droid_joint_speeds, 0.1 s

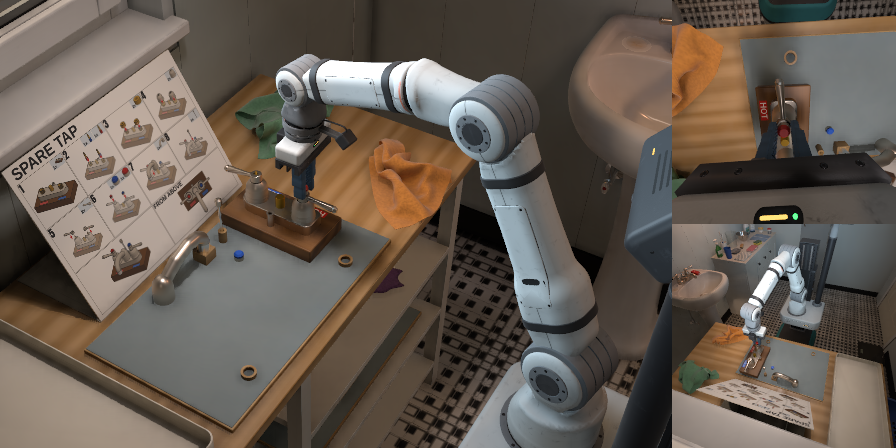R joints 10 23 89 0 68 167, 601 -93 131, 0 0 -100, -6 100 0, 18. Torso joints 296. Base. Camera -123 968 1215, 39 -63 -67, -84 -54 1

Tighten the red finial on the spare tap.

[-0.02, -0.01, -0.01, -0.05, -0.01, 0.14, 0.71, 0.000, 0.000, 0.000, 0.00]
